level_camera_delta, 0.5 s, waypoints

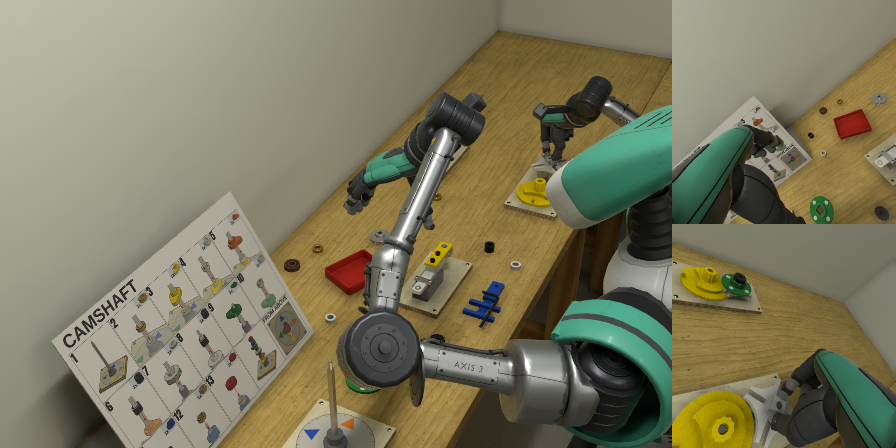R 425 983 1629, -1 100 1, -26 -1 97, 6, tips 16 30 124, 16 57 126, 7 45 63, -10 42 56, -21 42 51. L 57 757 1106, 0 100 0, 83 0 -55, 96, tips 15 12 123, 21 -106 124, 4 -106 125, -13 -107 122, -28 -104 102. Base. Camera 1059, -3 57 82, 100 4 0

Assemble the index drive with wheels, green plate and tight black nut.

R500508500500500500494t502521493i503480492m500500500r499500500l500500500 L500500500 B500500500
